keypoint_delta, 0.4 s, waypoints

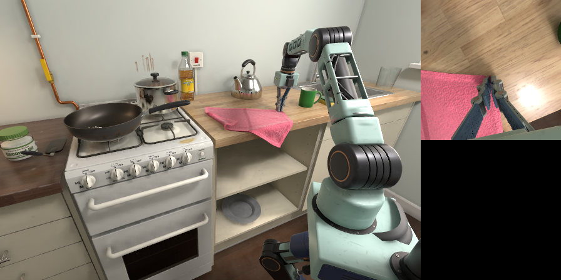R 362 364 1039, -2 100 7, 98 0 19, 4. Camera 1287, 0 47 88, 100 0 0

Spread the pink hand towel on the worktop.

R500494519500499514508497518
